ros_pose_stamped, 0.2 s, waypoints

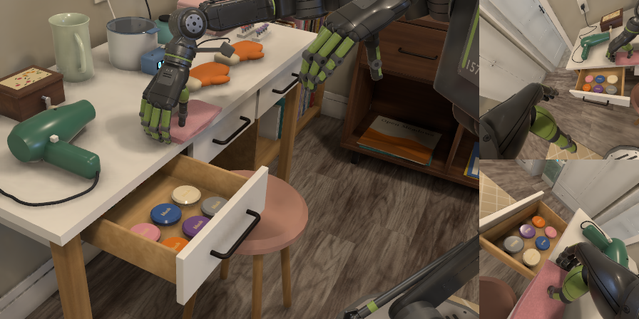R 560 -362 135, -7 -7 -100, 67 74 -10, 50, tips 15 14 124, 21 79 125, 4 79 125, -12 80 121, -28 82 109. L 358 -50 385, 0 0 -100, -100 0 0, 96, tips 15 12 123, 21 -106 124, 4 -106 125, -13 -107 122, -28 -104 102. Camera 728 600 706, -26 -79 -55, -96 28 5
right_pose: {position: {x: 0.5595, y: -0.3619, z: 0.1347}, orientation: {x: -0.358, y: -0.932, z: 0.047, w: 0.017}}
right_gripper: {position: 0.0502}
right_thumb: {thumb_x: 0.0149, thumb_y: 0.0139, thumb_z: 0.1240}
right_index: {index_x: 0.0212, index_y: 0.0790, index_z: 0.1254}
right_middle: {middle_x: 0.0039, middle_y: 0.0793, middle_z: 0.1253}
right_ring: {ring_x: -0.0124, ring_y: 0.0801, ring_z: 0.1213}
right_little: {little_x: -0.0275, little_y: 0.0818, little_z: 0.1092}
left_pose: {position: {x: 0.3577, y: -0.0500, z: 0.3852}, orientation: {x: -0.707, y: 0.707, z: 0.000, w: 0.001}}
left_gripper: {position: 0.0960}
left_thumb: {thumb_x: 0.0150, thumb_y: 0.0120, thumb_z: 0.1231}
left_index: {index_x: 0.0211, index_y: -0.1056, index_z: 0.1242}
left_middle: {middle_x: 0.0039, middle_y: -0.1062, middle_z: 0.1253}
left_ring: {ring_x: -0.0126, ring_y: -0.1069, ring_z: 0.1215}
left_little: {little_x: -0.0281, little_y: -0.1044, little_z: 0.1022}

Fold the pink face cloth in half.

right_pose: {position: {x: 0.5590, y: -0.3625, z: 0.1307}, orientation: {x: -0.359, y: -0.932, z: 0.050, w: 0.019}}
right_gripper: {position: 0.0499}
right_thumb: {thumb_x: 0.0148, thumb_y: 0.0142, thumb_z: 0.1240}
right_index: {index_x: 0.0211, index_y: 0.0796, index_z: 0.1255}
right_middle: {middle_x: 0.0039, middle_y: 0.0796, middle_z: 0.1254}
right_ring: {ring_x: -0.0123, ring_y: 0.0802, ring_z: 0.1212}
right_little: {little_x: -0.0275, little_y: 0.0820, little_z: 0.1092}
left_pose: {position: {x: 0.3584, y: -0.0501, z: 0.3848}, orientation: {x: -0.707, y: 0.707, z: 0.000, w: 0.000}}
